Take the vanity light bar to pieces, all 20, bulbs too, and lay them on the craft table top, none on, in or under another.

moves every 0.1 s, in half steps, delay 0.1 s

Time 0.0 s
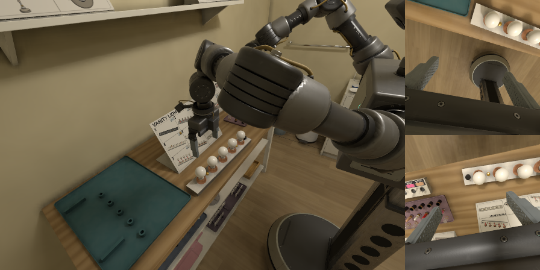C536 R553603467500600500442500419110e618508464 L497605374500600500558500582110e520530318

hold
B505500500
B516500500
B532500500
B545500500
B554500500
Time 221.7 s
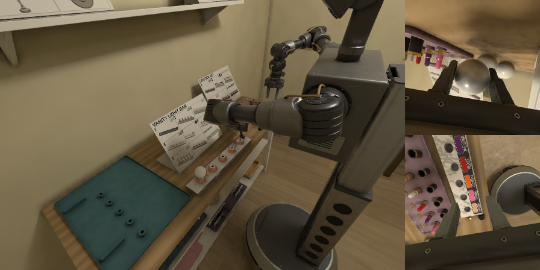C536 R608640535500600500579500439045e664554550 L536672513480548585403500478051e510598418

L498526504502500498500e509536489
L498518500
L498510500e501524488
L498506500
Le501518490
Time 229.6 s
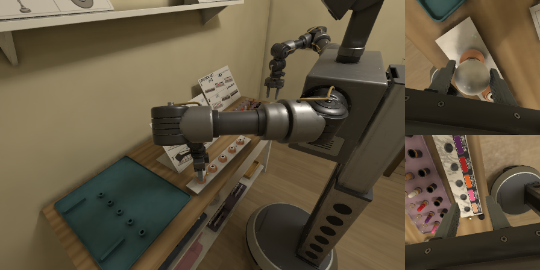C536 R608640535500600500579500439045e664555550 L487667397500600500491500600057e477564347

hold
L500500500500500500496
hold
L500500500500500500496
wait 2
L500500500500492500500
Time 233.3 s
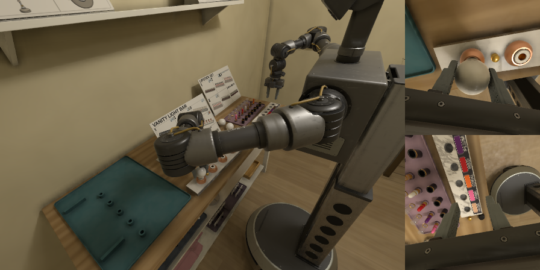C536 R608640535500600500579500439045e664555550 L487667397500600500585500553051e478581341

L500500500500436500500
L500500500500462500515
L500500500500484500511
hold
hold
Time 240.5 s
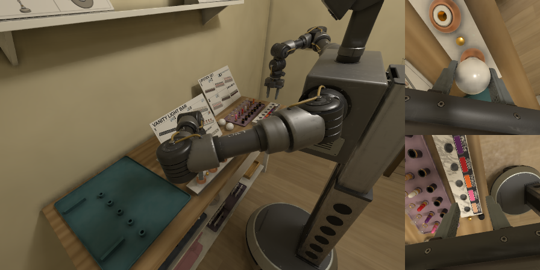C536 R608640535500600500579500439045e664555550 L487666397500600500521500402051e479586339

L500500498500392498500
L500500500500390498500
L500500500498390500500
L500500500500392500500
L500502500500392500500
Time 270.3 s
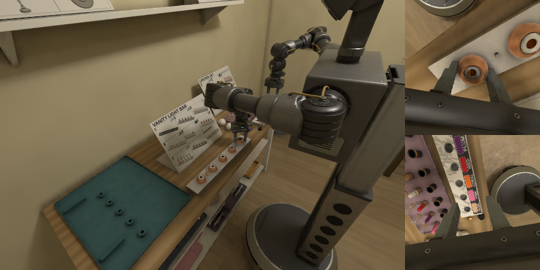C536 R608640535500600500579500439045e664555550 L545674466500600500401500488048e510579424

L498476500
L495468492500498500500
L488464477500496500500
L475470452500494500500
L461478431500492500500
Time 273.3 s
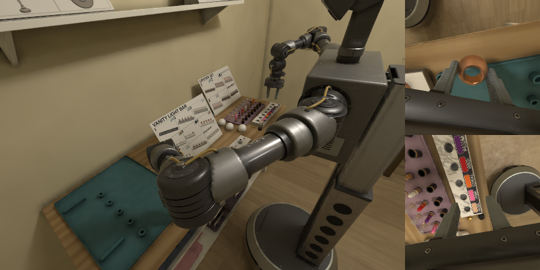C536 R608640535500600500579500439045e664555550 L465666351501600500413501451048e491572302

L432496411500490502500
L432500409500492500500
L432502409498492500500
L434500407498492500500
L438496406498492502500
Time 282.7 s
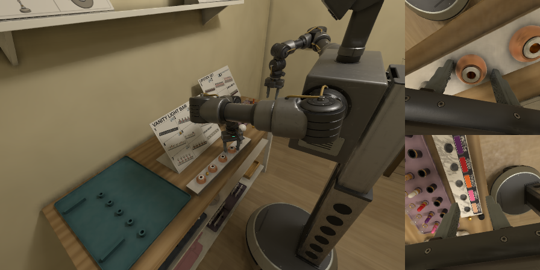C536 R608640535500600500579500439045e664555550 L530676448500600500401500483064e495584405

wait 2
L500500500500500500496
hold
L500500498500500500496
hold
L500500500500500500496
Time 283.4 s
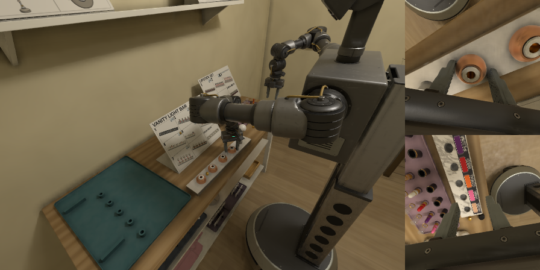C536 R608640535500600500579500439045e664555550 L530676448500600500401500483056e495584405

hold
L500500500500500500496
hold
L498500498500500500496
hold
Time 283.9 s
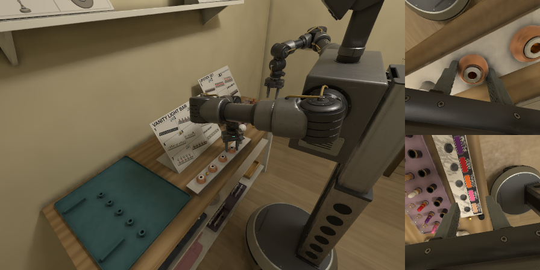C536 R608640535500600500579500439045e664555550 L530676449500600500401500483049e495584405

hold
hold
L498496498498500500506e502482506
L498492498
L498484498e501468508
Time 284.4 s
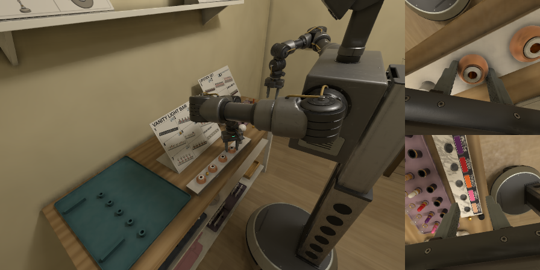C536 R608640535500600500579500439045e664554550 L530676448501600500401501483048e495583406

L500478498
L500472498
L498470496
L493464483500498500500e489464489
L484462469500494500500
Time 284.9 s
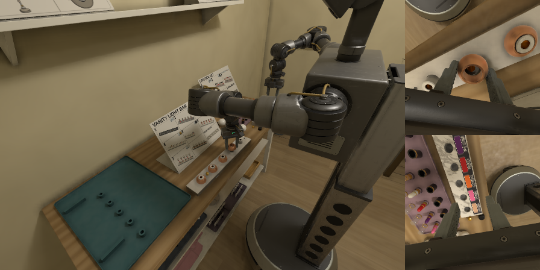C536 R608640535500600500579500439045e664554550 L530670448500600500401500483048e494577406

L472466444500492500500
L459476425500490500500
L448490416500490500500
L442498412500490500500
L438502410500490500500
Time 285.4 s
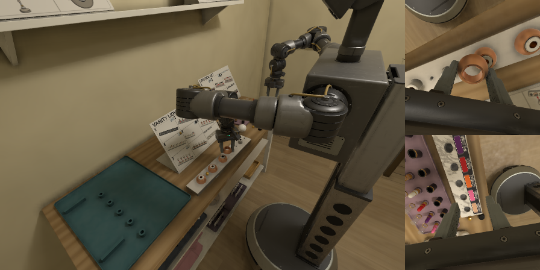C536 R608640535500600500579500439045e664554550 L521664432500600500403500475048e486570392

L438502408498490500500
L438502406498490500500
L440500404500490500500
L442500406500490500500
L442502408500492500500
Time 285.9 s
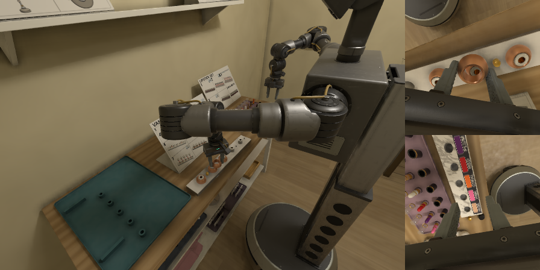C536 R608640535500600500579500439045e664554550 L505664408500600500406500467048e477570363

L442506412500492500500
L442506416500490500500
L442504416498490500500
L440502416498490500500
L438502414500492502500
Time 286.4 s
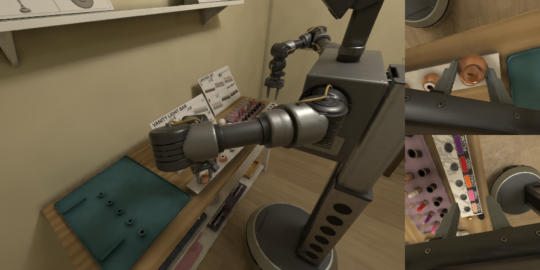C536 R608640535500600500579500439045e664554550 L490665386501600500409500459048e478570335

L438500412500492502500
L438498412500490500500
L438498414500490500500
L438498412500490500500
L440496410500490502500
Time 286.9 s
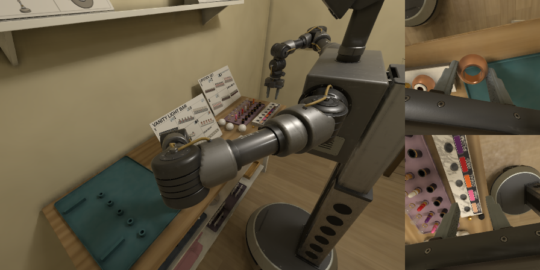C536 R608640535500600500579500439045e664554550 L474665363500600500412501452048e486570312

L440496408500490502500
L440500406500492500500
L438502408498492500500
L438502410498490500500
L438500412498490502500
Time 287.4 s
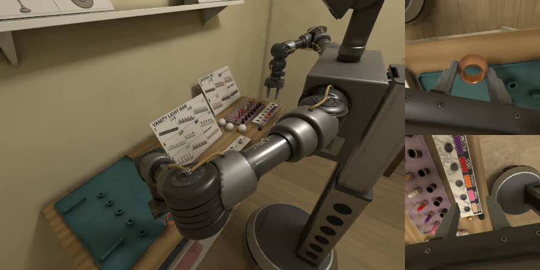C536 R608640535500600500579500439045e664554550 L459665340501600500416501445048e493570298

L436500411500490502500
L440504416500492502500
L445510422500492500500
L453520431498492500500
L460528439498492502500
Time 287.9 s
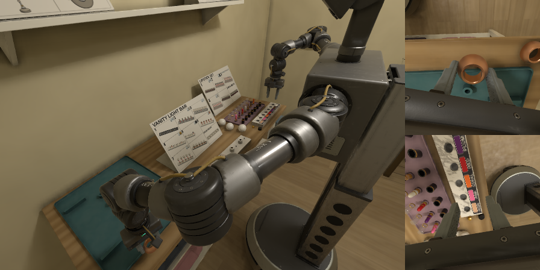C536 R608640535500600500579500439045e664554550 L444666318501600501421501439048e495571296

L467534452498494502500e482504525
L473538462500494502500
L480538477
L491540485500498500500
L494536494
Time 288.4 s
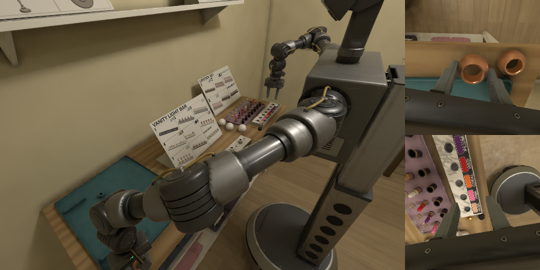C536 R608640535500600500579500439045e664555550 L436676308500600500424500435048e491575303

L498530498
L500522500
L500514502
L500508502
L500504502
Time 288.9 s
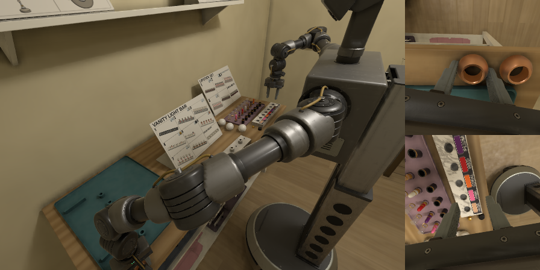C536 R608640535500600500579500439045e664555550 L436682308500600500424500435048e489579306

hold
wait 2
L500500500500500500515
L500500500500500500512
hold
hold
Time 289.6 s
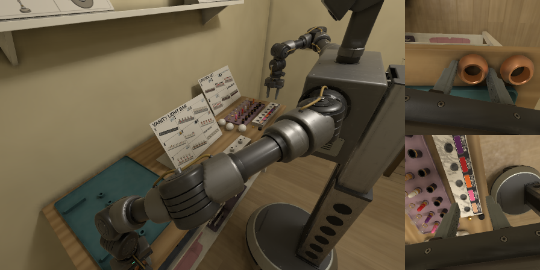C536 R608640535500600500579500439045e664555550 L436682308500600500424500435057e489579306

hold
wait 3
L500492500
L500486502
L502474504
L506464506
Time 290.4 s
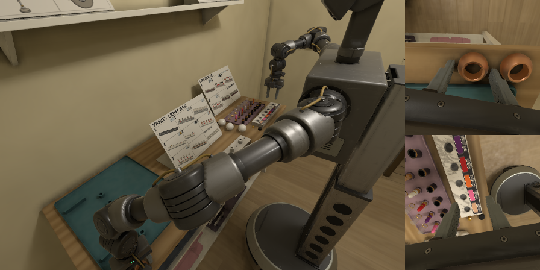C536 R608640535500600500579500439045e664555550 L436681308500600500424500435060e489579306

L511450517500502500500
L520442531500504500504
L531446550500508500500
L540458567500510500500
L549476579500510498500
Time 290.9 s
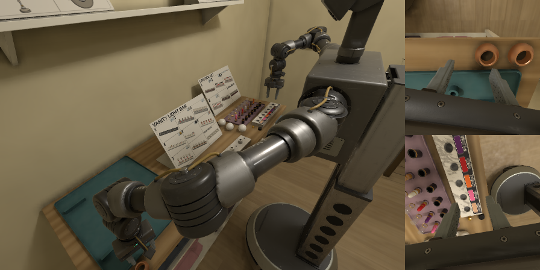C536 R608640535500600500579500439045e664555550 L441668316499600500422500438064e493572299

L554490586500510498500
L560498590500512500500
L564500593500512500500
L566500593500512498500
L564498595500512498500
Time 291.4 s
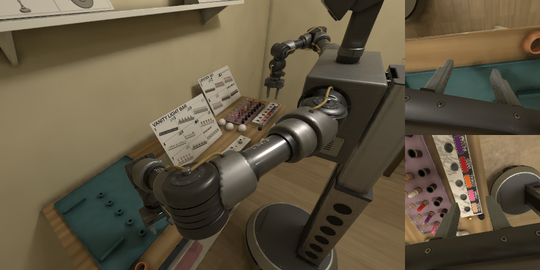C536 R608640535500600500579500439045e664555550 L455666338499600500416499446064e493570298

L565498599500512498500
L565496601502512498500
L564494597502512500500
L564494593500512500500
L562498592500512498500
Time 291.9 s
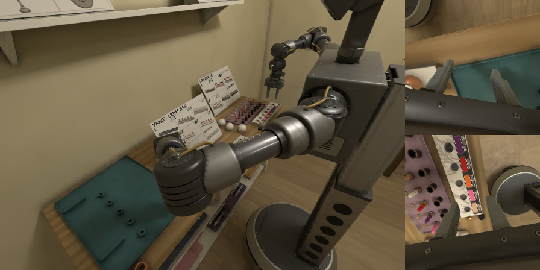C536 R608640535500600500579500439045e664555550 L472665363499600500411499455064e487571308

L558500596500512498500
L557504598500512500500
L562506594500512500504
L566504593500512498500
L564500595502512498500
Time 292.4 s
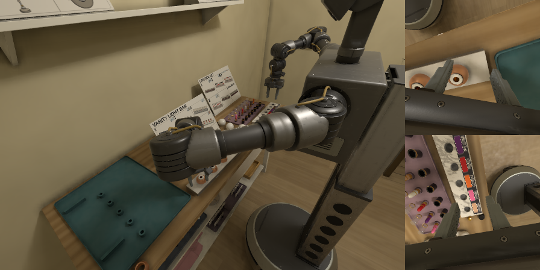C536 R608640535500600500579500439045e664555550 L487666387500600499406499465067e479573330

L562498594502512500497
L560498592500512500500
L560496592500512500500
L560494594500510500500
L558498588500510500500
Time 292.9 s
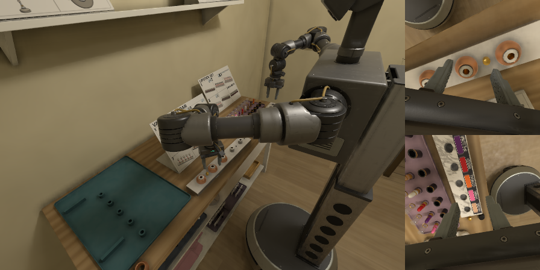C536 R608640535500600500579500439045e664555550 L503665411500600500403500475065e477575358

L555506580500510500500
L548516567502510500500
L538520555502508500500
L525518538
L516512523500502500500
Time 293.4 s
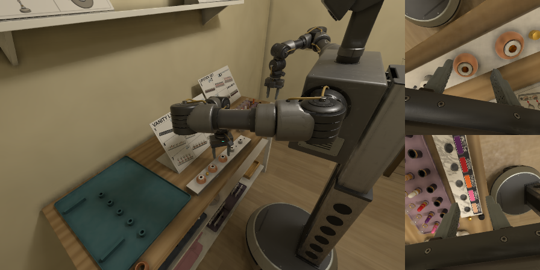C536 R608640535500600500579500439045e664555550 L515668429500600500402500482065e482579381

L509506511
L504502504
hold
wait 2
L498504500
L498510500e501462514
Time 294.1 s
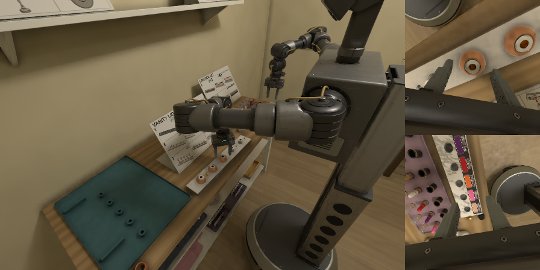C536 R608640535500600500579500439045e664555550 L516669431500600500402500483065e483580385

Re498498500 L500520500
L500524500
L502526500
L498526498
L498518500
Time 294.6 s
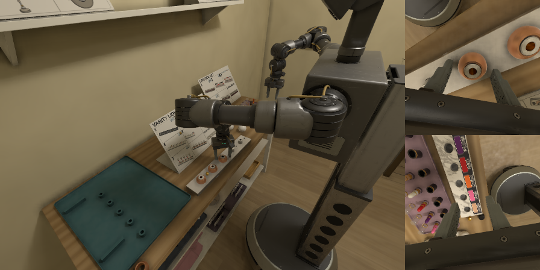C536 R608640535500600500579500439045e664554550 L516674431500600500402500483065e484578388

L500510502
hold
hold
hold
hold
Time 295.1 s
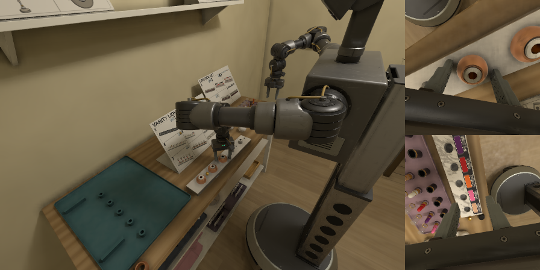C536 R608640535500600500579500439045e664555550 L516676431500600500402500483065e484580388

L500500498500500500496
hold
L500500500
L500500500500500500496
hold
L500500500500500498496
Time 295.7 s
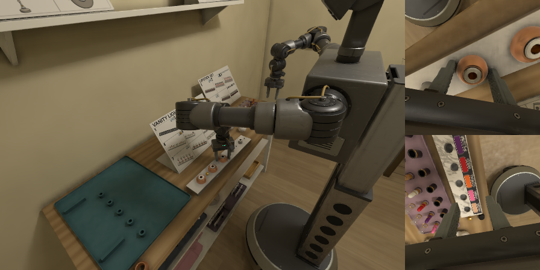C536 R608640535500600500579500439045e664555550 L516676431500600500402500483057e484580388

hold
L500500500500500500496
hold
L500500500500500500496
hold
hold
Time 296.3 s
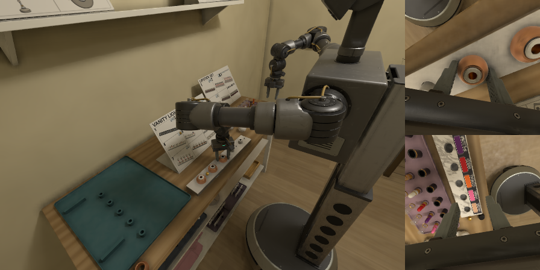C536 R608640535500600500579500439045e664555550 L516677431500600500402500483049e484580388

L500500498500500500506
hold
hold
L500500500
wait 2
L500496500
L500492500
L500482500
L500476498
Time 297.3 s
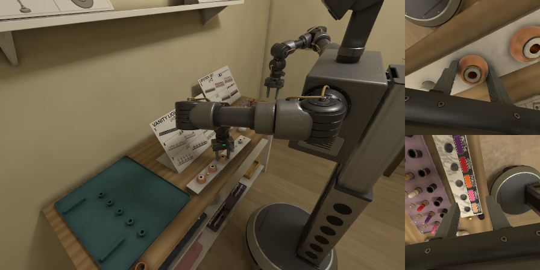C536 R608640535500600500579500439045e664555550 L516676431500600500402500483049e484580388

L500470498
L498468496
L491464483500498500500
L480462467500494500500
L470468442500490500500
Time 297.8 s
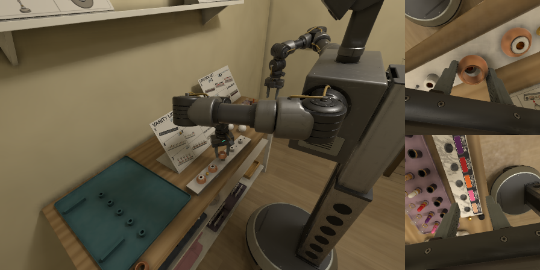C536 R608640535500600500579500439045e664555550 L515667429500600500402500482049e483574386

L459480423500488500500
L448494410500488500500
L440502404500488500500
L440504406500488500500e488494385
L442502408498486500500
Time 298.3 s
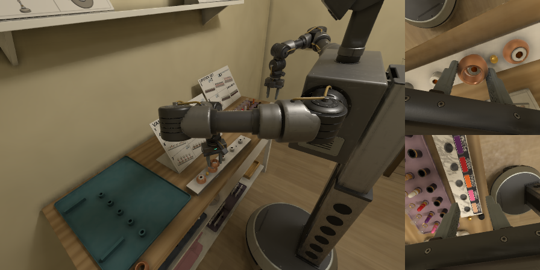C536 R608640535500600500579500439045e664555550 L503664408500600501404500472049e477571363

L440502406498486500500
L438502406500486500500
L437504401500488500500
L438504404500488500500e523494395
L438500406500486500500
